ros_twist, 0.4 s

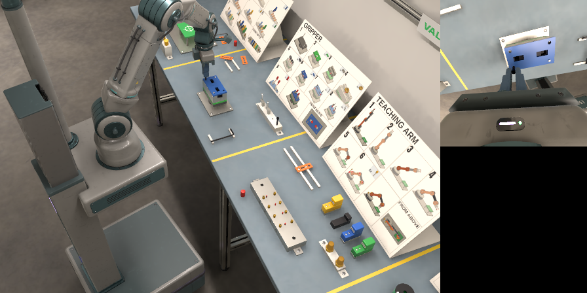R 499 128 125, 1 1 -100, -34 -94 -1, 8. Base. Camera -222 -993 1160, 39 55 -74, 82 -58 0

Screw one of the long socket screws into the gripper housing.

twist: {linear: {x: -0.001, y: -0.001, z: -0.024}, angular: {x: 0.00, y: 0.00, z: 0.00}}
gripper: {position: 0.000}
cmd_vel: {linear: {x: 0.000, y: 0.000}, angular: {z: 0.000}}
